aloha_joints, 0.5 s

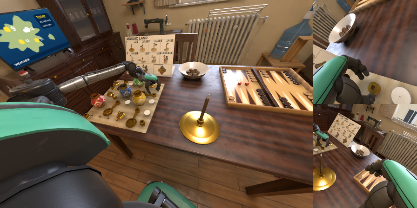R joints 82 64 -38 96 112 -81 -3, 512 -229 346, -10 37 -92, 73 66 19, 96, tips 15 -12 123, 21 106 124, 4 106 125, -13 107 122, -28 104 102. L joints 55 79 -52 94 91 -47 -16, 547 405 57, 0 0 -100, -91 41 0, 39, tips 14 -20 124, 24 -74 125, 6 -74 125, -10 -40 66, -22 -39 59. Torso joints 189. Base. Head 35 37. Camera 154 50 476, 52 46 -72, 57 -81 -11
[0.954, 1.372, -0.900, 1.633, 1.580, -0.823, -0.273, 0.41, 0.014, -0.020, 0.124, 0.024, -0.074, 0.125, 0.006, -0.074, 0.125, -0.010, -0.040, 0.066, -0.022, -0.039, 0.059, 1.432, 1.116, -0.668, 1.683, 1.949, -1.407, -0.058, 1.00, 0.015, -0.012, 0.123, 0.021, 0.106, 0.124, 0.004, 0.106, 0.125, -0.013, 0.107, 0.122, -0.028, 0.104, 0.102, 0.189, 0.000, 0.000, 0.000, 0.619, 0.647]

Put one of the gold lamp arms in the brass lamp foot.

[0.918, 1.349, -0.914, 1.602, 1.575, -0.776, -0.298, 0.41, 0.015, -0.020, 0.124, 0.024, -0.074, 0.125, 0.006, -0.074, 0.125, -0.010, -0.040, 0.065, -0.021, -0.039, 0.059, 1.432, 1.117, -0.668, 1.683, 1.949, -1.406, -0.058, 1.00, 0.015, -0.012, 0.123, 0.021, 0.106, 0.124, 0.004, 0.106, 0.125, -0.013, 0.107, 0.122, -0.028, 0.104, 0.102, 0.189, 0.000, 0.000, 0.000, 0.619, 0.647]
